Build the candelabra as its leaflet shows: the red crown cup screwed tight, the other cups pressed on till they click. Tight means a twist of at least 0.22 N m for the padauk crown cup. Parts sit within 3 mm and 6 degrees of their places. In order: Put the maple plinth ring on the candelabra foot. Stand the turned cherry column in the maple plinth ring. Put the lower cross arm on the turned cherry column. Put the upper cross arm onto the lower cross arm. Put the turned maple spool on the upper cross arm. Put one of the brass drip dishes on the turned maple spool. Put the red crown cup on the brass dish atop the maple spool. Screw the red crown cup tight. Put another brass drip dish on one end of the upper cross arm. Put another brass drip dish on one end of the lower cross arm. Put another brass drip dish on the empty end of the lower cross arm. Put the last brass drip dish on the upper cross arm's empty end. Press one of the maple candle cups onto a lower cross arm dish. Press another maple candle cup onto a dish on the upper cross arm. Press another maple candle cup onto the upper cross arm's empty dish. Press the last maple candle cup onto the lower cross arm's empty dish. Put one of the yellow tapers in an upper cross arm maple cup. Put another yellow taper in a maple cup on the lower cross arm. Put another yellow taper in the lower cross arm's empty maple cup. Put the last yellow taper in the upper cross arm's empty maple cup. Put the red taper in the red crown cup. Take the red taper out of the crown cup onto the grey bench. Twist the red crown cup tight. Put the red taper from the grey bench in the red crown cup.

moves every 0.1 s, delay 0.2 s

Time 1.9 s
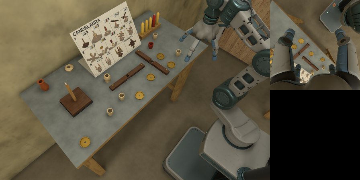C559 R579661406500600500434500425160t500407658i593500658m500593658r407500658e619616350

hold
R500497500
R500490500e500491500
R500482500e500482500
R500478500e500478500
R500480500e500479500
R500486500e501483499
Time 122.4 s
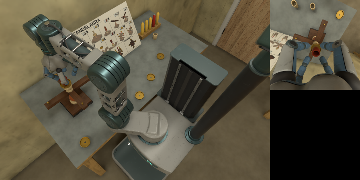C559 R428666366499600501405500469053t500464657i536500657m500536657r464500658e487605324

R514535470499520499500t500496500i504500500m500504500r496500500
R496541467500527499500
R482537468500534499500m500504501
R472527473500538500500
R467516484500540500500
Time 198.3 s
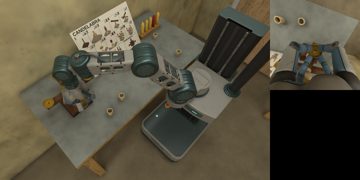C559 R438694348500600500404500471032t500475656i526500656m500526656r475500656e510624354

Rt500492502i508500502m500508502r491500502
Ri509500502m500509502r493500502
Rm500507501
Ri502500500m500502500r499500500
R501498500i499500500
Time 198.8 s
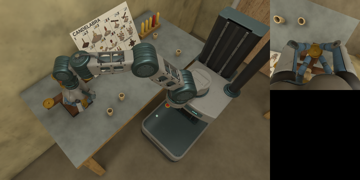C559 R438694348500600500404500471049t500467657i534500658m500534658r467500657e510624354

R501491501m500498500
R504485504
R511484514
R521487526499501500500
R530489537499502500500
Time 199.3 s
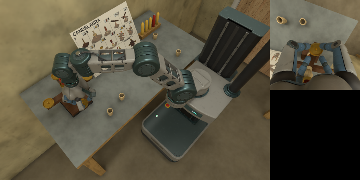C559 R440689350500600500404500471048t500466657i533500657m500534658r466500657e512621355

R536491544
R539492547501502499500
R540493549501502499500
R540495550500503499500
R540496550500503499500
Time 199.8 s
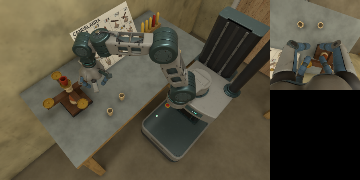C559 R459685373499600500403499474048t500466657i533500657m500533658r466500657e530611362

R539498549501503499500
R539499549501503499500
R540501550500503499500
R540503550500503499500
R539507550501503499500
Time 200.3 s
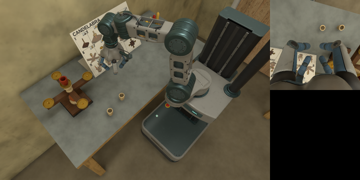C559 R480684400499600499402499479048t500466657i533500657m500533658r466500657e543606366

R538510549501503499500
R538514549500504499500
R537516549501504499500
R535519549501503499500
R534520549501503499500
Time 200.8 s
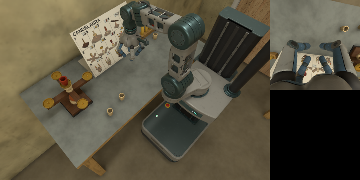C559 R500690426499600499401499485048t500466657i533500657m500533658r466500657e545606373

R534520550500504500500
R533519550500504500500
R532519550501503500500
R532519551501503499500e495511540
R531518552501503499500e498512543
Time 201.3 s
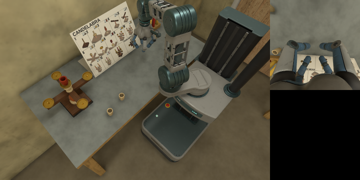C559 R518700453499600499400499491048t500466657i533500657m500533658r466500657e541607391

R530518552501504500500
R529518554501504500500
R527518554501503500500
R524516554501502500500
R520516553501502500500
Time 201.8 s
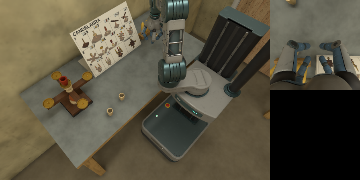C559 R534710481500600499400500497048t500466657i533500657m500533658r466500657e542614416

R513514547501502500500
R507511536
R502506520
hold
hold
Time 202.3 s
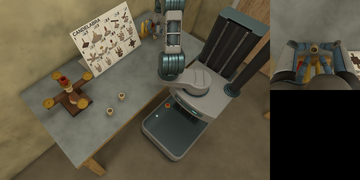C559 R540717502500600499400500499048t500466657i533500657m500533658r466500657e544623436

hold
R499510500
R499520500
R499522499
R499518499t500505500i495500500m500495500r504500500
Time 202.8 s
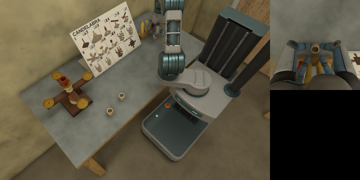C559 R540721502500600500400500499048t500466657i533500657m500533658r466500657e544624437

R500510500
R500504500t500505500i495500500m500494500r504500500
Rt500505500i495500500m500494500r504500500
Rt500505500i495500500m500495500r504500500
Rt500505500i495500500m500494500r504500500
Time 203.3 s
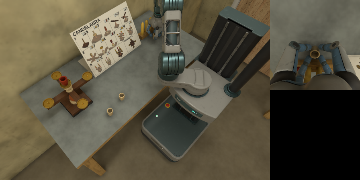C559 R539726502500600500400500499035t500473657i528500657m500527658r471500657e543626439

Rt500505500i495500500m500494500r504500500
Rt500501500i495500500m500499500r504500500
Rt500500499i500500499r504500500
Rt500499499i500500499r502500500
Rt500511495i485500493m500483492r512500494
Rt500519491i472500485m500471484r524500486
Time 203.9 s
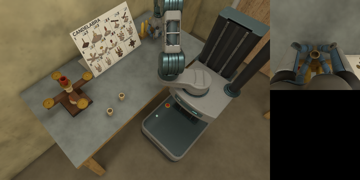C559 R539726502500600500400500499029t500475657i524500658m500524658r476500658e543626439

R500498500t500519491i472500485r525500486
R500490499t500518492
R499481495500499500500t500517492m500473485r523500487
R496476482500497500500
R492475468500494500500
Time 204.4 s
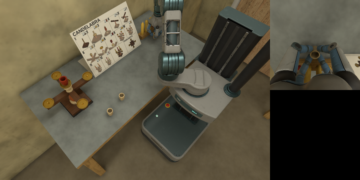C559 R539722501500600500400500499025t500478657i522500657m500522657r478500656e543624437

R485473455500491500500
R480472447500490500500t500518492i472500485m500471484r525500486
R475472444499488500500t500520490i469500482m500468481r528500483
R471473445499487499500t500523488i466500479m500465478r531500481
R464476449499486499500t500524487i464500477m500463476r533500479
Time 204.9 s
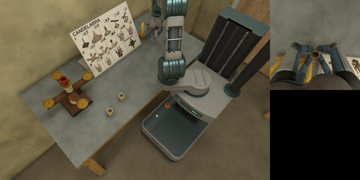C559 R531707478499600501401500483024t500478657i522500657m500522657r478500656e541613412

R459478452499484500500
R454479456499483500500
R450481459499483500500
R448483461499482500500
R447485462499482500500
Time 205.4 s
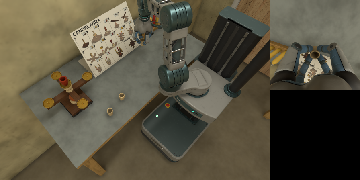C559 R509696453500600501410500456024t500478657i521500657m500521657r478500656e539608391

R447486461499481500500
R447487460499481500500
R449487459500481500500
R451488457500480501500
R452489456499480501500
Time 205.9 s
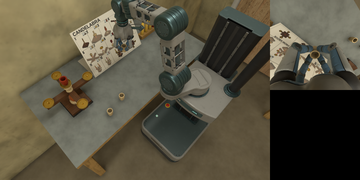C559 R481688432501600500431501428024t500478657i521500657m500521657r478500656e533609383

R452489455499481501500e480509490
R452491455500482501500
R453492453500483501500
R454495454500484500500
R456499456499486500500
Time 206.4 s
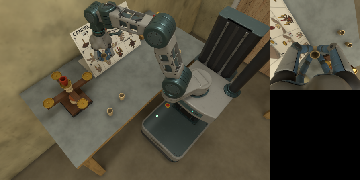C559 R456682407500600500459500409024t500478657i521500657m500521657r478500656e521613378

R462504462499489501500
R472507472500492501500
R485506485500495501500
Rt500521489i468500480m501467480r531500481
R500500501t500517492i474500485m501473485r524500486
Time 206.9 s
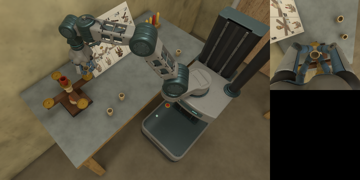C559 R439684389501600500477501403024t500478657i521500657m500521657r478500656e509620374

R500499502m501473485
Rm501473485
R500500500t500517492i474500486m501473485
R500502500
R499504499
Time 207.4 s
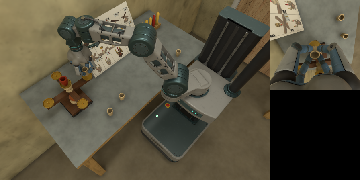C559 R438684389500600500477500403024t500478657i521500657m500522657r478500656e509620375

R499506500
R500506500
R500505500
R500505500
R500506500
